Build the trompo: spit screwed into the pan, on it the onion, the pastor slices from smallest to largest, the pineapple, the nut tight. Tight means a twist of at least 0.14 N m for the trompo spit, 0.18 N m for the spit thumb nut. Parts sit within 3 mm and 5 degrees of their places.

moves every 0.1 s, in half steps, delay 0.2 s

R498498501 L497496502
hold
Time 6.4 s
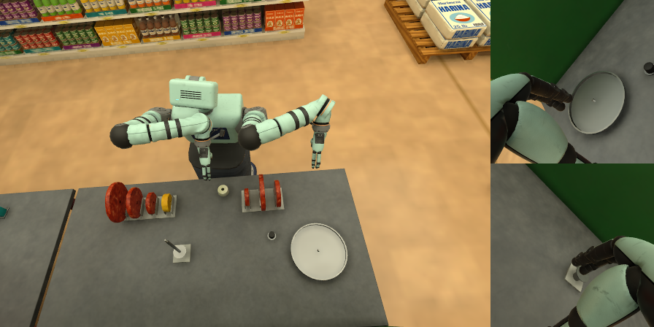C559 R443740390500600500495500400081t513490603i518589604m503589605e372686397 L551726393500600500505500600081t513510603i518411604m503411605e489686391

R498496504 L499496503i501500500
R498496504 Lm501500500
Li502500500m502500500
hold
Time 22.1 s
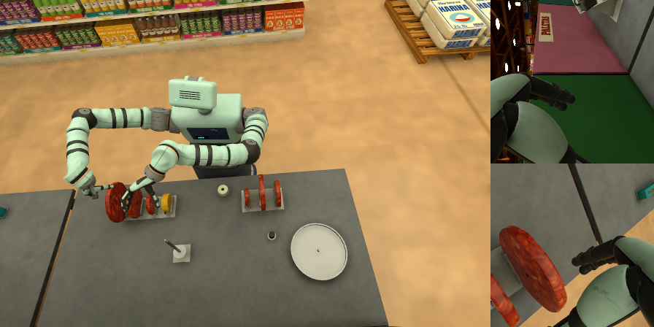C559 R333740367532588535409539485081t513490603i518589604m503589605e320695428 L399700331496576435597520517081t513509604i520414605m505413605e487700382

L508612497513498491500
L508614497514498493500
L505614497513498494500
L505614497510498493500
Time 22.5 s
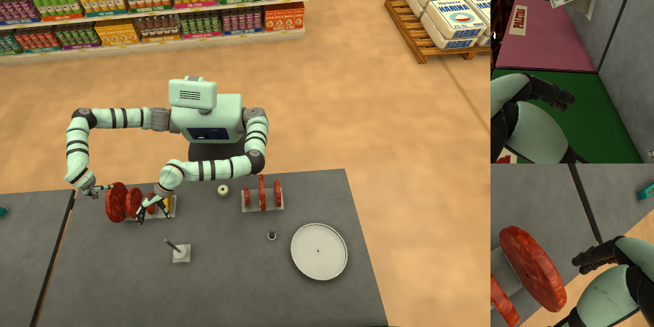C559 R333740367532588535409539485081t513490603i518589604m503589605e320695428 L400727329501582443597512520081t513509604i520414605m505413605e491710378

L506614498510500493500
L506614498510500493500
L506614498508500494500
L504612499507500495500
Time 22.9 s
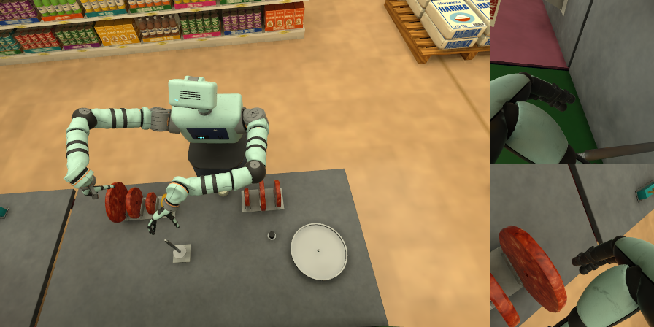C559 R333740367532588535409539485081t513490603i518589604m503589605e320695428 L401753328506587450597506522081t513509604i520414605m505413605e492722375

L504610499e492558498
L503600501503498498500
L504574502
L504544502
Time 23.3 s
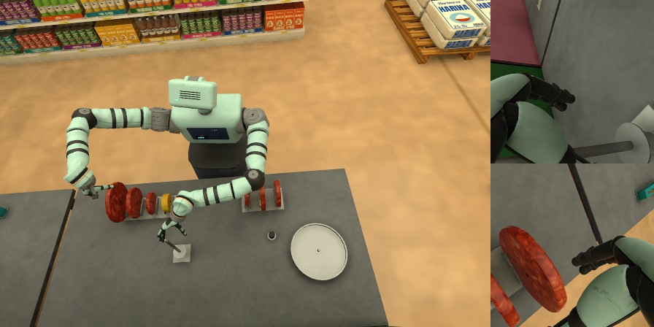C559 R333740367532588535409539485081t513490603i518589604m503589605e320695428 L402779328510589455597501522081t513509604i520414605m505413605e490736373

L502520503
hold
hold
hold
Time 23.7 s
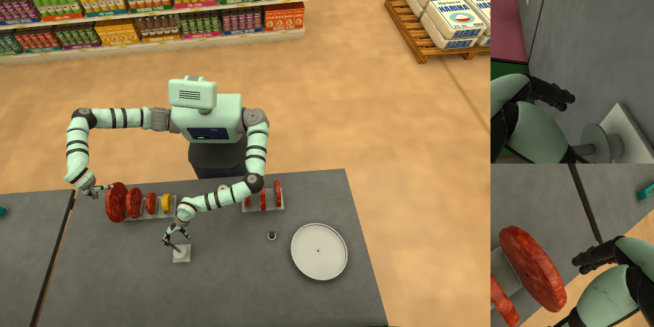C559 R333740367532588535409539485081t513490603i518589604m503589605e320695428 L402791327511589456597500523081t513509604i520414605m505413605e490743374

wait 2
L503496501
hold
L501496502
hold
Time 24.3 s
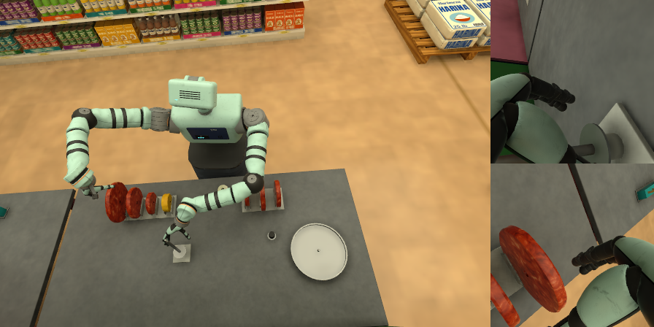C559 R333740367532588535409539485081t513490603i518589604m503589605e320695428 L402792327511589456597500523081t513509604i520414605m505413605e490743374

hold
L502502499
L501510494
L500520486
L502526474
L506528469
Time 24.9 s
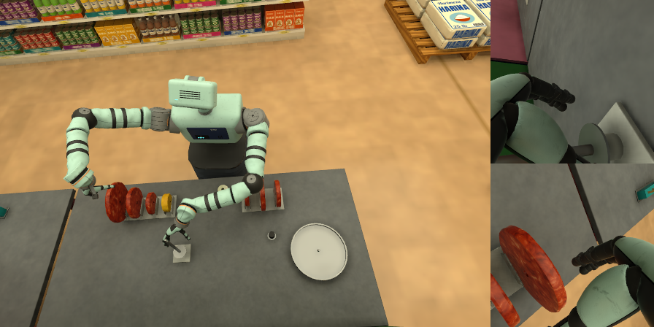C559 R333740367532588535409539485081t513490603i518589604m503589605e320695428 L402793327511589456597500523081t513509604i520414605m505413605e489744374

L509528472
L510522476
L506516481
L505510487
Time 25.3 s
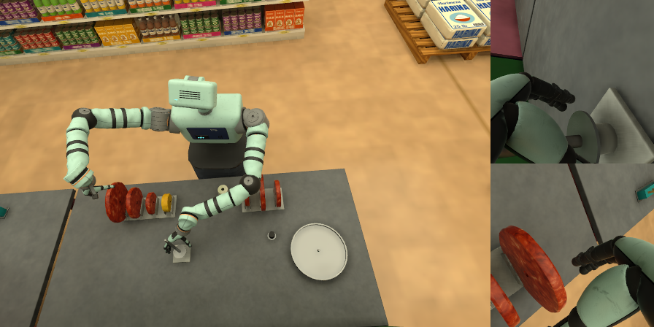C559 R333740367532588535409539485081t513490603i518589604m503589605e320695428 L402800320511589456597499523081t513509604i520414605m505413605e486748375

L504504495
hold
hold
Lt500495501i500501500m500502500
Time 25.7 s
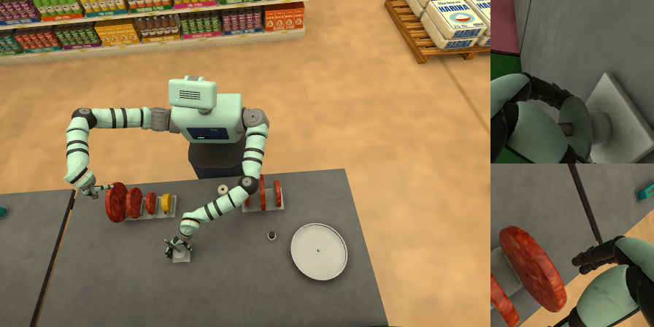C559 R333740367532588535409539485081t513490603i518589604m503589605e320695428 L403803316511589456597500523081t513509604i520414605m505413605e484750375

Lt500492501i500503500m500504500
Li500503500m500504500
Lt500496500i500500499m500504500
Lt500497500i500494498m500505500
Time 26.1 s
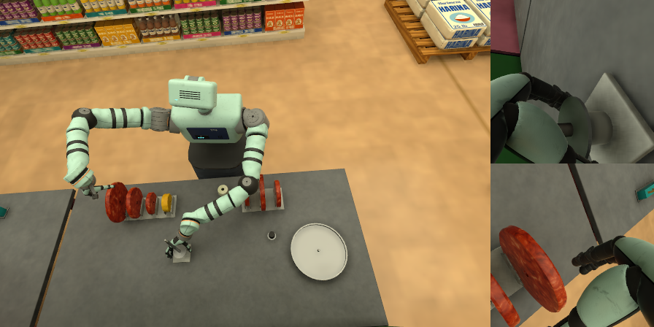C559 R333740367532588535409539485081t513490603i518589604m503589605e320695428 L403803316511589456597500523073t513503605i520419607m505415605e484750375

L504496502t500496500m500505500
Lm500505500
Lt500496500m500505500
Lt500497500m500505500
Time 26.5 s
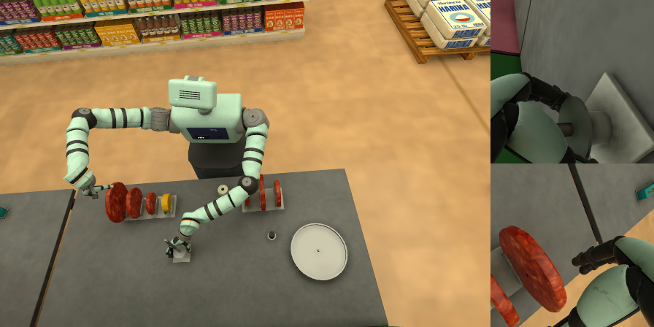C559 R333740367532588535409539485081t513490603i518589604m503589605e320695428 L403803316511589456597500523067t513498605i519417606m505421605e484750375

Lt500496500m500505500
Lm500505500
Lt500497500m500505500
Lt500497500m500505500
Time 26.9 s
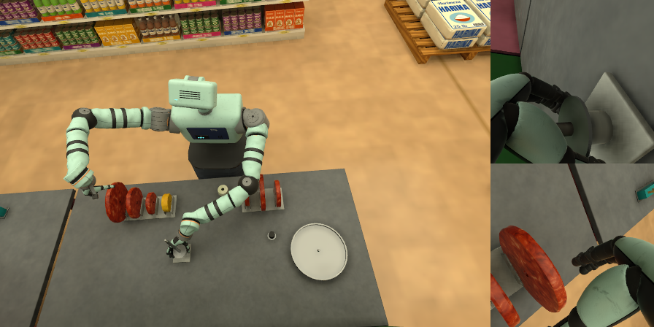C559 R333740367532588535409539485081t513490603i518589604m503589605e320695428 L403803316511589456597500523060t513494605i519417606m505427605e484750375

Lt500497500m500505500
Lt500497500m500505500
Lt500497500m500502500
Lt500499500i501498500
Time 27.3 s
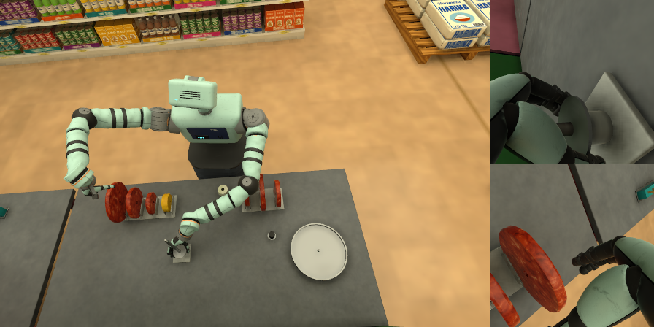C559 R333740367532588535409539485081t513490603i518589604m503589605e320695428 L403803316511589456597500523054t513491605i519417606m505433606e484750375

Lt500492499i500501500m500504498
Lt500486498i500505501m500507498
Lt501485498m500508498
Lt500486498i500506501m500510498
Lt500487498i500505500m500511498
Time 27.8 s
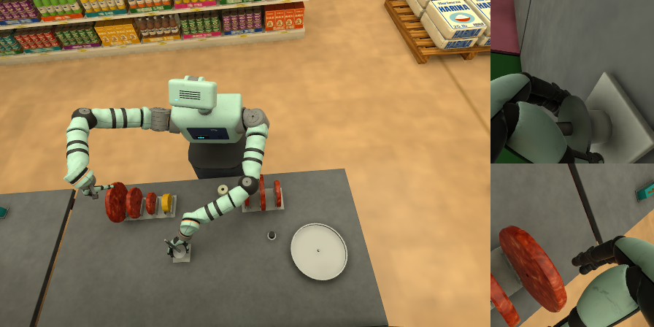C559 R333740367532588535409539485081t513490603i518589604m503589605e320695428 L403803316511589456597500523049t513488604i520418606m505434605e484750375

hold
L501494504
L501492504t499487498i500501500
L500486507
